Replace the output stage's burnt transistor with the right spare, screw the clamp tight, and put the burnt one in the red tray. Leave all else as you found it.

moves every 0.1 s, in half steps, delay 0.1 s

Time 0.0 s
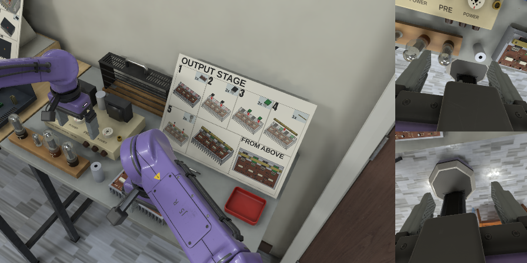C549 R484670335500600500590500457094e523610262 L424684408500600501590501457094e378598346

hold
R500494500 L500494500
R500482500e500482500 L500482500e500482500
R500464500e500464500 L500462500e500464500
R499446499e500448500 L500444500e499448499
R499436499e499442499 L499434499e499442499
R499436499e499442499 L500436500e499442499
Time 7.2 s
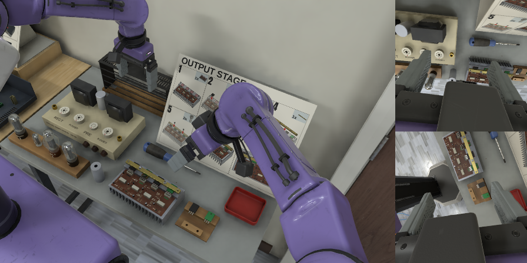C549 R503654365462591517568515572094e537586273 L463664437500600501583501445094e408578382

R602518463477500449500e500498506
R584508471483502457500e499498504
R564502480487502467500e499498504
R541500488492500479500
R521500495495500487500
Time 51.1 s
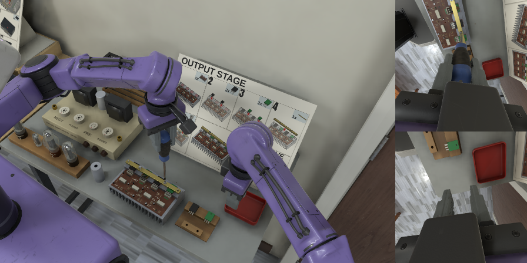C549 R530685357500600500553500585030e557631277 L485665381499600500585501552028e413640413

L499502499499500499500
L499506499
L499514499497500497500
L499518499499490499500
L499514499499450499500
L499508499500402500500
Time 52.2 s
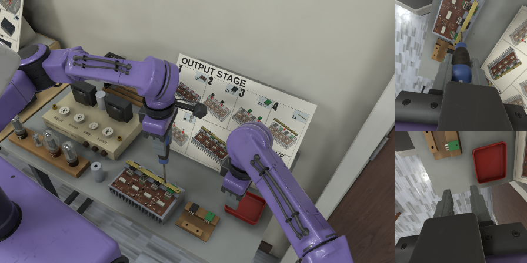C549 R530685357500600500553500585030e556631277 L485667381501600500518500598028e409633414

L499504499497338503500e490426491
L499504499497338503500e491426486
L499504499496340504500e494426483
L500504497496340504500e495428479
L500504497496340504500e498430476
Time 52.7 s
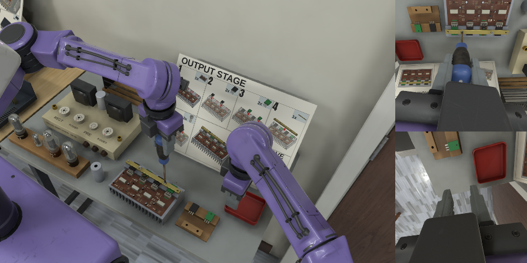C549 R530685357500600500553500585030e557631277 L485667382502600501419501559028e406618413

L500504497497338503500e496432472
L500504497496338502500e496432469
L499502499496340502500e496434466
L500502500496340502500e496434463
L500502500496340502500e500436459
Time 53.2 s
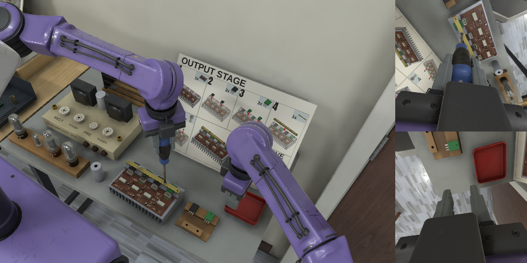C549 R530685357500600500553500585030e557631277 L485667382501600500411501454029e405604407

L499502499499338501500e501436455
L499502499499338501500e501436449
L499502499499340501500e503438443
L499502499499340501500e506440437
L499502499499340501500e509442435
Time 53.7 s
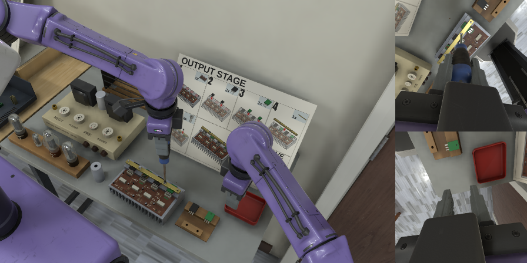C549 R530685357500600500553500585030e557631277 L484667382501600501503501400028e405590398

L499502499499340501500e511446429
L499502499499340501500e514448423
L499502499499340501500e515454419
L499502499499340501500e518458416
L499502499499340501500e521464413
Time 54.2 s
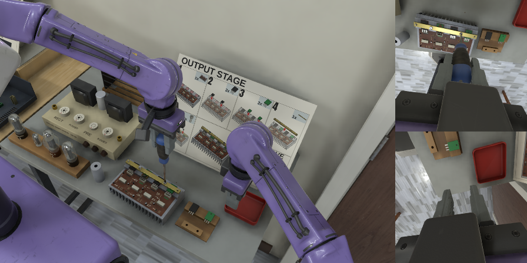C549 R530685357500600500553500585030e557631277 L484667381500600501591500458029e407579384

L500502497499340501500e525470411
L500502497499340501500e526476410
L500502497501348501500e526482413
L499502499501388501500
hold
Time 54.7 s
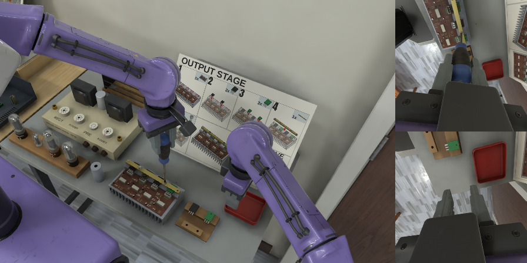C549 R530685357500600500553500585030e557631277 L485667381500600499578501562029e411573367

hold
hold
hold
hold
L499492499
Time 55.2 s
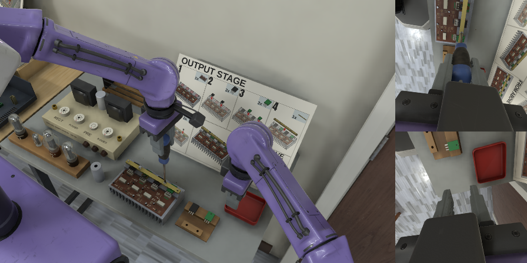C549 R530685357500600500553500585030e557631277 L485667381500600500558500582028e412573362

L499482499500510503500
L499480501500550503500
L499486501500598500500
L500494500499636499500e475514577
L501498501499654499500e475522589
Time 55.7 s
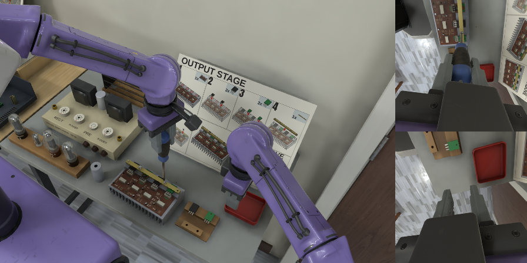C549 R530685357500600500553500585030e557631277 L485665381499600500580501560028e411573365

L501498501499658499500e477530593
L501498501500660500500e480536590
L500500500500660500500e482542587
L500500500500660500500e486546583
L500500500499658499500e488550578
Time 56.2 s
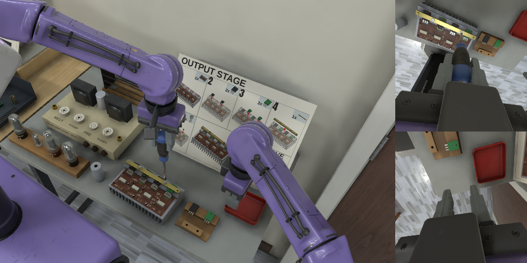C549 R530685357500600500553500585030e557631277 L484665381500600501590501456028e406578382

L500500500499658499500e490554573
R500500500 L500500500499660499500e494560568
L500500500500660500500e497562562
L501500499500660500500e500564559
L501500499499660499500e502564554
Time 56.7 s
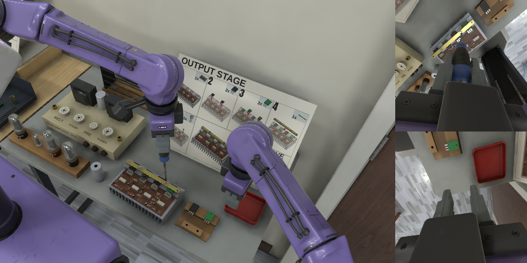C549 R530685357500600500553500585030e557631277 L484665382500600500500500400028e405589397

L500500500499660499500e502566548
L500500500499660499500e503568544
L500500500501660499500e506568538
L499500499501660499500e508568535
L499500499501660499500e508568529
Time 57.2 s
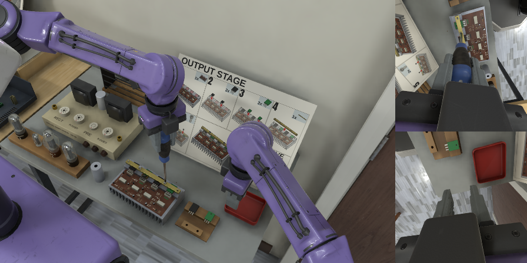C549 R530685357500600500553500585030e557631277 L485665382500600499410500456028e405603407

L499500499499660499500e508570527
L499502501499660499500e511570524
L499500501500660500500e512570519
L500500500500660500500e513572515
L499500499500660500500e517572511
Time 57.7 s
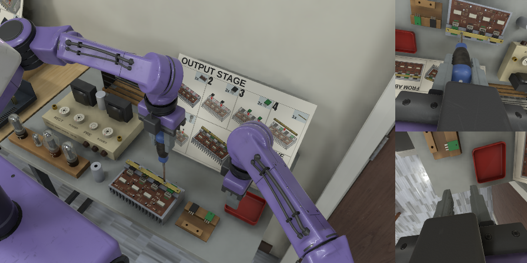C549 R530685357500600500553500585030e557631277 L485665382499600499421500561028e407616412

L500500500500660500500e517572508
L500500500499660499500e517572505
L499502501499660499500e514572502
L499502501499660499500e518570498
L499500501500660500500e514554497
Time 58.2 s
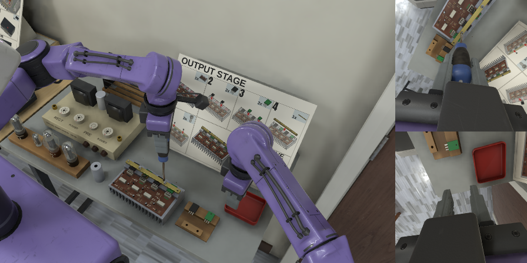C549 R530685357500600500553500585030e557631277 L485665381499600499520501598028e410631414

L500500500500652500500e514546494
L500500500500610500500e510528495
L500500500500562500500
L500500500
hold
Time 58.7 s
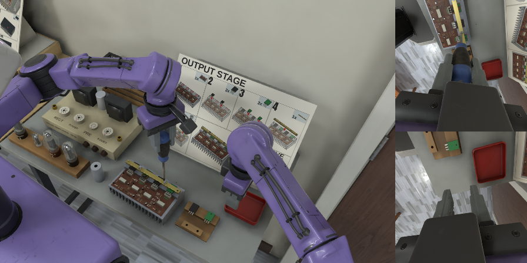C549 R530685357500600500553500585030e557631277 L484665381499600500584501553028e413640413

hold
hold
L501502499499500499500
L501506499
L501512499
L500518500500492500500
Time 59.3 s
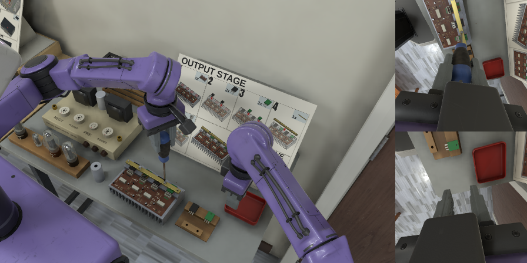C549 R530685357500600500553500585030e557631277 L485666381499600500585501552028e413640413

L500514500500450500500
L500508500500402500500e488470508
L500506500500364500500e485450508
L500504500500346500500e483438506
L500504500500340503500e483430504
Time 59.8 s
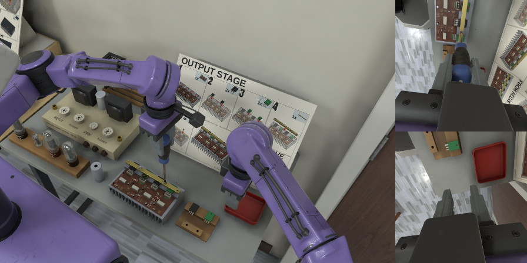C549 R530685357500600500553500585030e557631277 L485667381500600500549500587029e411638414

L500504500500340503500e484426499
L500504500500340503500e486426495
L499504501499340501500e487426491
L499504501497338503500e490426488
L499504499497338503500e491428483
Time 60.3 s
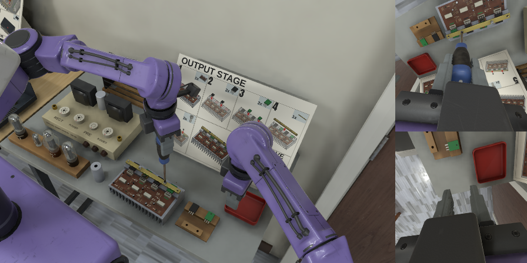C549 R530685357500600500553500585030e557631277 L486667382501600500444500583028e408624414

L499504499497338503500e494430480
L500504497497340503500e495430476
L500504497497340503500e495432473
L500502497496340502500e495432470
L499502499496340502500e494434468
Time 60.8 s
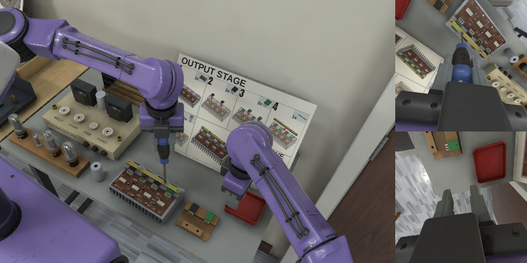C549 R530685357500600500553500585030e557631277 L485667383501600500401501486029e406609410

L499502499497338500500e496436463
L499502499497340500500e497436459
L499502499499340501500e500436453
L500502500499340501500e501436449
L500502500499338501500e503438443
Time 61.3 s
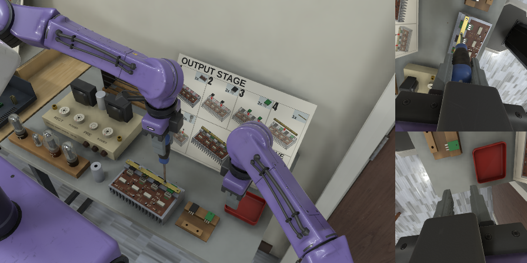C549 R530685357500600500553500585030e557631277 L484667382501600500469500405029e405596402

L499502499499338501500e505440439
L499502499499340501500e507442433
L499502499499340501500e511446429
L500502497499340501500e514448423
L500502497499340501500e517454420
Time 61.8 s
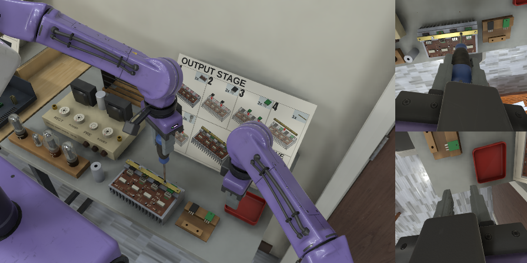C549 R530685357500600500553500585030e557631277 L484667382501600501572500431028e406583390

L500502497500340500500e518458416
L500502497500340500500e521464413
L500502497500340500500e523470410
L500502500500340500500e526476410
L500502500501348501500e526484413
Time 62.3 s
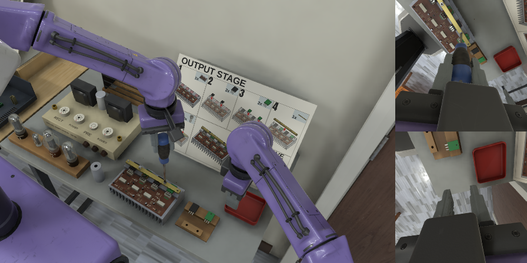C549 R530685357500600500553500585030e557631277 L484667381500600500594500534029e409575373

L500502500501390501500
L500502500501438501500
L500502500501476501500
hold
hold
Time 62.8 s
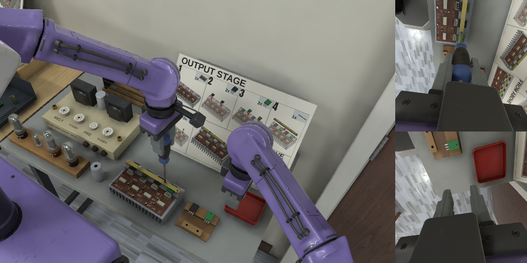C549 R530685357500600500553500585030e557631277 L485667381499600500558500582028e413573362

hold
L497492500
L497482500501510501500
L497480500500552500500
L499486499500600500500
L500494500499636499500e476514579
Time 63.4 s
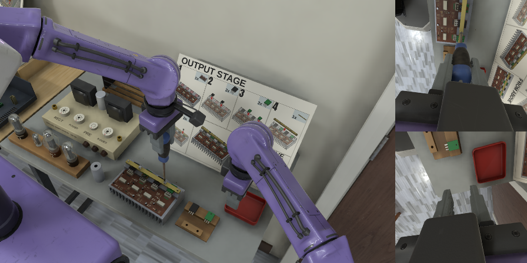C549 R530685357500600500553500585030e557631277 L485665381499600500563500578028e412572362

L500498500500654500500e477522590
L501500501499658499500
L501500501500660500500
L500500500499660499500e482542587
L500498500500660500500e485548584
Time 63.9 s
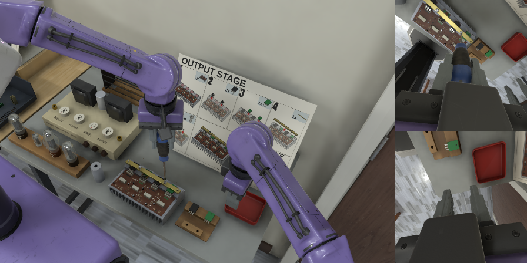C549 R530685357500600500553500585030e557631277 L484665381500600500599500488028e407576378

L500498500499660499500e486552583
L500500503500658500500e490556575
L500500500499658499500e496558570
L500502500500660500500e498562564
L500500500499660499500e501564558
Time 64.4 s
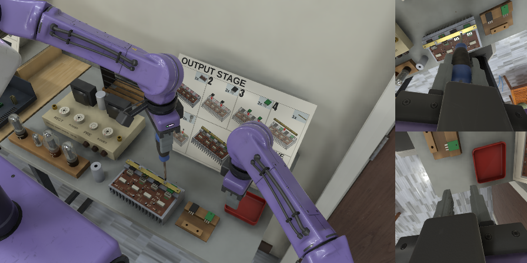C549 R530685357500600500553500585030e557631277 L484665382500600500533500406028e405587394

L500500500500660500500e502566554
L500500500499660499500e503566547
L500500500500660500500e505566542
L500500500499660499500e506568538
L500500500499660499500e508568535
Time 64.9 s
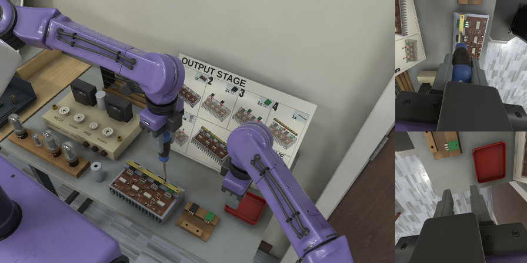C549 R530685357500600500553500585030e557631277 L484665383500600499430499429028e405600405

L500500500500660497500e510570531
L500500500500660497500e511570526
L499502499501660499500e512570522
L500500500500660500500e513570518
L500500497500660500500e516570515
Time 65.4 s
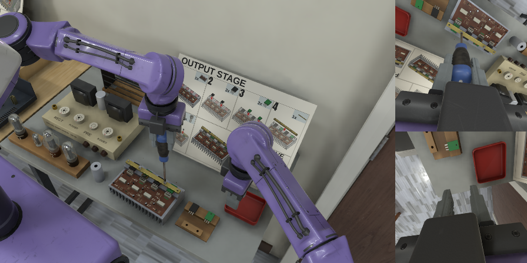C549 R530685357500600500553500585030e557631277 L485665382500600499405500531028e407614411

L501500499500660500500e516572512
L500500500499660499500e516572509
L500502500499660499500e514572505
L499500501499660499500e516570501
L499500499500660500500e520570496
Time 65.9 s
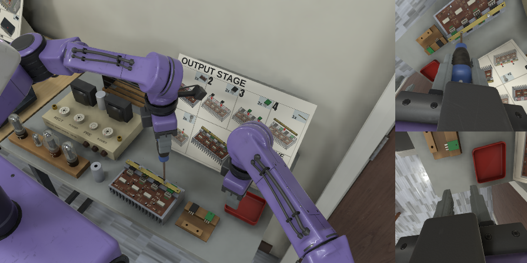C549 R530685357500600500553500585030e557630277 L486665381499600499486500599028e410628414

L500500500500660500500e514554497
L500500500500652500500
L500500500500610500500
L500500500500562500500
hold
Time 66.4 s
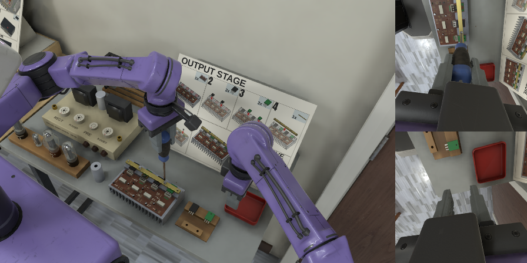C549 R530685357500600500553500585030e557631277 L485665381499600500579501561028e413639413

hold
hold
hold
L497502500499500499500
L497506500
L497512500
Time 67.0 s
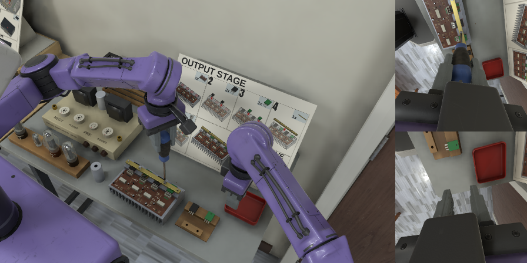C549 R530685357500600500553500585030e557631277 L485665381499600500585501552028e413640413

L500518500499492499500
L500514500500450500500
L499508499500402500500e488468508
L499506499500364500500e485448508
L500506500499346501500e483438506
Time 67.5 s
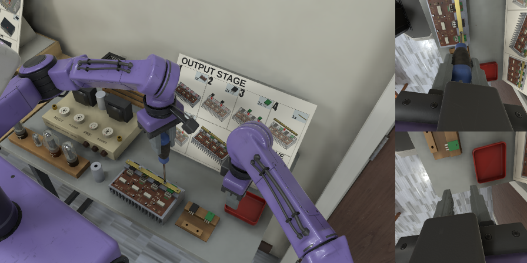C549 R530685357500600500553500585030e557631277 L485667381500600500573500569028e412640414

L500504500499340501500e485428502
L500504500500340503500e486426498
L500504500500340503500e488426495
L500504500499340504500e490426491
L499504499497338503500e490426488
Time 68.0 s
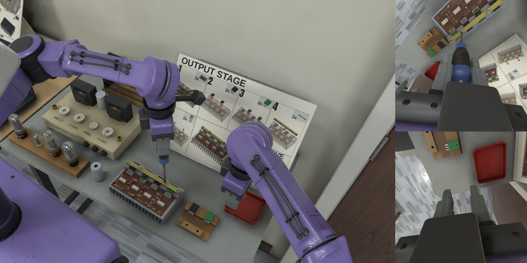C549 R530685357500600500553500585030e557631277 L485667381501600500474500596028e408627414

L499504499497338503500e491428483
L499504499497338503500e492428479
L499504499497340503500e495430476
L500504497497340503500e495430473
L500504497497340503500e496432469
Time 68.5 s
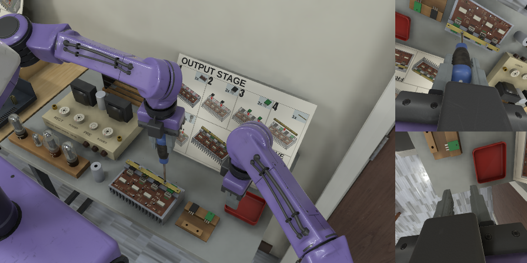C549 R530685357500600500553500585030e557631277 L485667382501600500402501519029e406612411

L500504497497340503500e496434466
L499504499496338502500e496436463
L499504499497338500500e497436459
L499504499499338501500e498436455
L499504499499340501500e501436449
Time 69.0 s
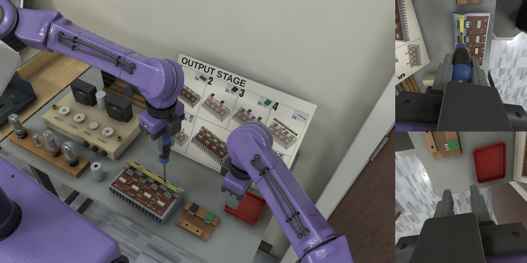C549 R530685357500600500553500585030e557631277 L484667383501600500440501420029e405598404

L499504499499340501500e503438443
L499504499499340501500e505438439
L499504499499340501500e507442433
L499504499499340501500e511444429
L499504499499338501500e514448423
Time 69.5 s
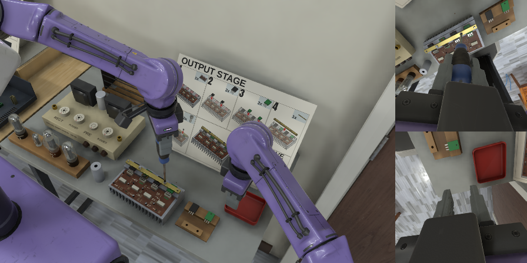C549 R530685357500600500553500585030e557631277 L484667382501600501545500411028e405586393

L499504499499338501500e515452419
L499504499499338501500e519458414
L499504499499340501500e522464411
L499504499500340503500e525470408
L499504499501340501500e526476407
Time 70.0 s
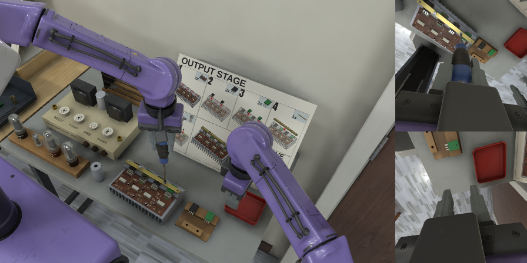C549 R530685357500600500553500585030e557631277 L484667381500600500600500501029e408576377

L499504499501348501500e528484411
L499504499501388501500
hold
hold
hold
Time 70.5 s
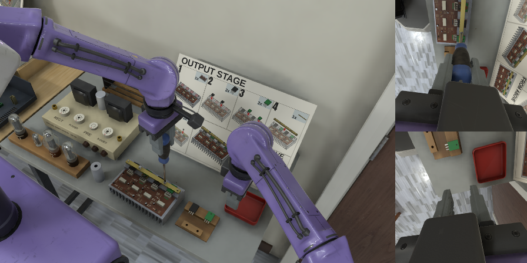C549 R530685357500600500553500585030e557631277 L485667381500600500561500580028e412573362

hold
L497504500500500503500
hold
hold
hold
L497492500
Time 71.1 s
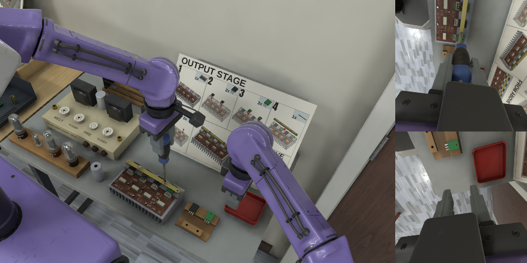C549 R530685357500600500553500585030e557631277 L485667381500600500557500582028e412573362

L497482500501510501500
L499480499501552501500
L499486499500598500500
L500494500500636500500e478514580
L501498501497652500500e477522593
